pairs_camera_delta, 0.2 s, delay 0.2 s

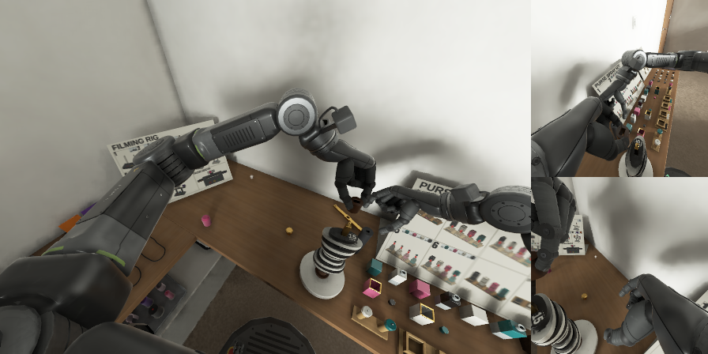R 294 104 473, -53 66 54, -12 -68 72, 43, tips 15 7 125, 15 86 125, 7 44 74, -10 40 66, -22 39 59. L 189 50 371, 16 95 25, -96 21 -21, 8, tips 15 -31 124, 15 -63 125, 7 -45 62, -10 -42 56, -22 -42 51. Base. Head 15 42. Camera 1397, -1 -73 -69

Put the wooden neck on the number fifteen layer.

R: position x=+0 y=+0 z=+0 thumb thumb_x=+1 thumb_y=+0 thumb_z=+0 index index_x=+0 index_y=+0 index_z=+0 middle middle_x=+0 middle_y=+0 middle_z=+0 ring ring_x=+0 ring_y=+0 ring_z=+0 little little_x=+0 little_y=+0 little_z=+0 | L: position x=-3 y=+5 z=-5 rotation rx=-0.2 ry=+0.1 rz=+0.2 grip=-8 thumb thumb_x=+2 thumb_y=-18 thumb_z=-6 index index_x=+3 index_y=+17 index_z=-7 middle middle_x=+0 middle_y=+0 middle_z=+0 ring ring_x=+0 ring_y=+0 ring_z=+0 little little_x=+0 little_y=+0 little_z=+0 | head pan=+0.1 tilt=+0.0
